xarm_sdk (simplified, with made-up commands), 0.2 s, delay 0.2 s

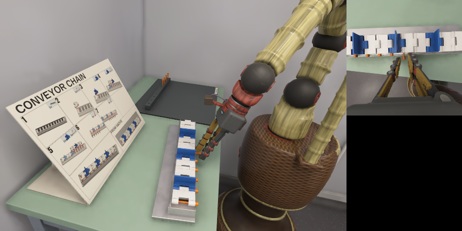R 352 390 59, 36 9 -93, 24 -97 0, 22. Camera 310 915 485, 24 -83 -51, -95 -32 6
arm.set_servo_cartesian([352.0, 390.1, 59.0, 179.9, -21.6, 13.7])
arm.set_gripper_position(144)

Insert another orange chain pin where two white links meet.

arm.set_servo_cartesian([345.2, 377.8, 91.3, 181.6, -20.4, 10.1])
